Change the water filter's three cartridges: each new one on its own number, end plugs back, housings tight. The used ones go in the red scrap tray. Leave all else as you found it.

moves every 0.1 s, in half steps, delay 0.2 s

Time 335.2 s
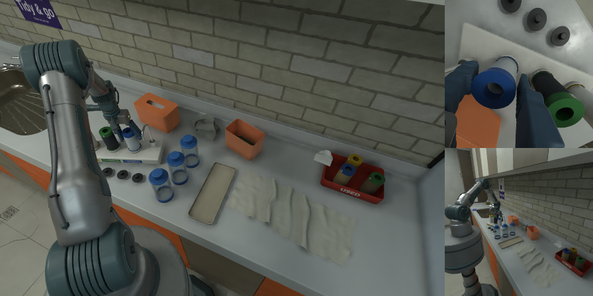C549 R391696434500600500400500495068e414568367

R501458496
R501446494
R501432494
R502428492500502500493
R502434472500502502500
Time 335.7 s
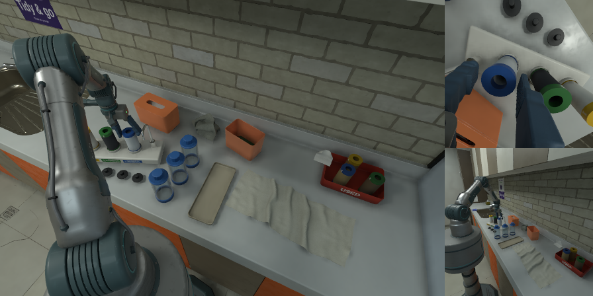C549 R391688433500600500400500495068e415563364

R505450448499504504485
R507470418501506506500
R511488402500508508489
R517508393500508510500
R526524397497508512493
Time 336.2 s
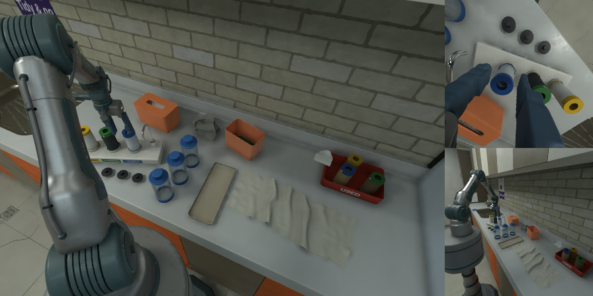C549 R392676422496600501400496499041e418550354

R536548418499506512500
R543568442499502512495
R544586458499500512500
R540590468499500512500
R530586476
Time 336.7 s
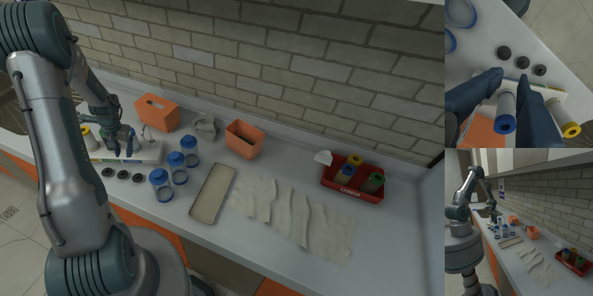C549 R399685403487599501401487503029e423544349

R518578483499500504500
R507566487
R504558493502500500503
R501550496
R499546496
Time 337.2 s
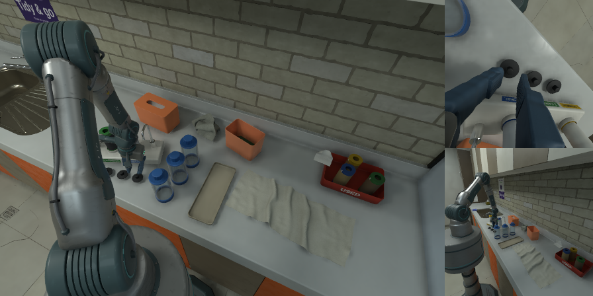C549 R405708398481598500402481503029e425555361

R498536498500500500493
R500524498
R500510498
R501502496
R501498496
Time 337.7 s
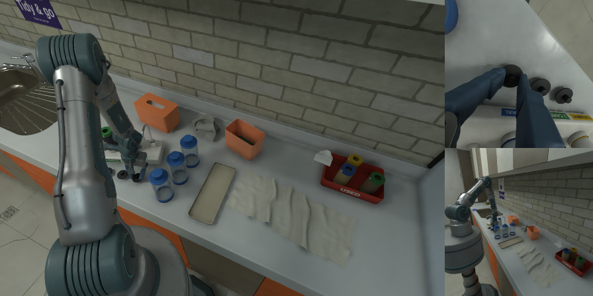C549 R405718398481598501402481503026e424564367

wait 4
R503500497
R505502497500500500503
R507504497500500500503
R505502497500500500503
R503500497500500500496
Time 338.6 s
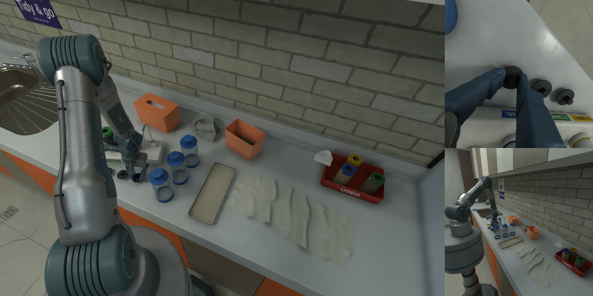C549 R406719398481598501402481503026e424565368

hold
R501498496502500500492
hold
hold
hold
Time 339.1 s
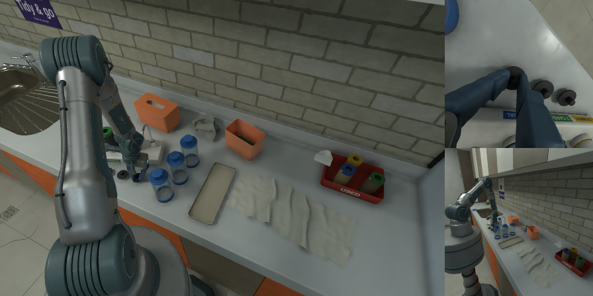C549 R406719398481598501402481503019e424565368

R500498498500500500497
hold
hold
hold
R501498496500500500497
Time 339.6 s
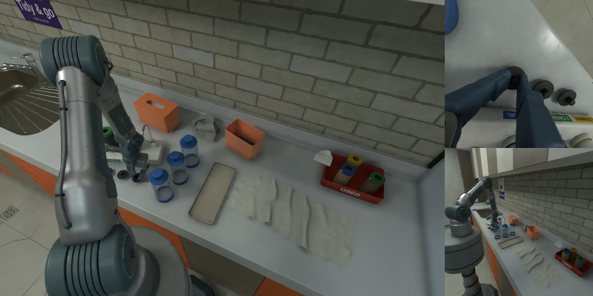C549 R406719398481598501402481503016e424565368

hold
R501498496500500500495
R501498496500500500504
hold
hold
